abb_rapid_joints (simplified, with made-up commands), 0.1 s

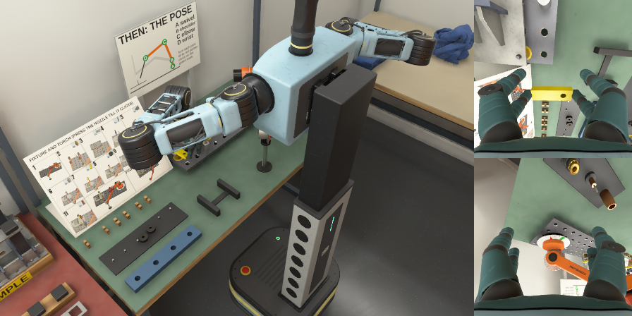R joints 97 144 -110 135 97 -62 -140, 251 -418 1041, 41 29 -87, -58 81 0, 112, tips 19 -66 131, 19 66 131, -19 66 131, -19 -66 131. L joints 75 75 -95 136 73 -80 68, 324 239 1001, 0 0 -100, -100 -8 0, 79, tips 19 47 131, 19 -48 131, -19 -41 131, -19 38 131. Torso joints 824. Base. Camera -520 880 1987, 48 -52 -70, -74 -68 -1
T_ROB_R: MoveAbsJ [96.8,144.3,-109.9,135.3,97.2,-61.8,-139.9], v10, fine, tool0;
T_ROB_R: g_MoveTo 111.7;
T_ROB_R: Set_thumb [18.6,-65.9,131.1];
T_ROB_R: Set_index [18.6,65.8,131.2];
T_ROB_R: Set_middle [-18.6,65.7,131.2];
T_ROB_R: Set_ring [-18.6,-65.8,131.2];
T_ROB_L: MoveAbsJ [75.0,74.6,-94.7,136.3,73.4,-79.9,68.0], v10, fine, tool0;
T_ROB_L: g_MoveTo 78.7;
T_ROB_L: Set_thumb [19.0,47.4,130.8];
T_ROB_L: Set_index [18.6,-47.5,131.2];
T_ROB_L: Set_middle [-18.6,-41.3,130.9];
T_ROB_L: Set_ring [-18.6,37.9,131.1];
Set_torso [823.6];
Set_base [0.0,0.0,0.0];

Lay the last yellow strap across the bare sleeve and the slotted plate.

T_ROB_R: MoveAbsJ [96.9,144.4,-110.0,135.2,97.3,-61.9,-140.0], v10, fine, tool0;
T_ROB_R: Set_thumb [18.6,-65.8,131.2];
T_ROB_R: Set_index [18.6,65.7,131.2];
T_ROB_R: Set_ring [-18.6,-65.7,131.2];
T_ROB_L: MoveAbsJ [75.9,59.7,-93.1,131.5,74.5,-83.3,75.6], v600, fine, tool0;
T_ROB_L: g_MoveTo 79.2;
T_ROB_L: Set_thumb [18.9,47.1,130.6];
T_ROB_L: Set_index [18.6,-47.8,131.1];
T_ROB_L: Set_middle [-18.6,-27.6,129.9];
T_ROB_L: Set_ring [-18.6,23.4,129.2];
Set_base [0.0,-0.1,0.0];
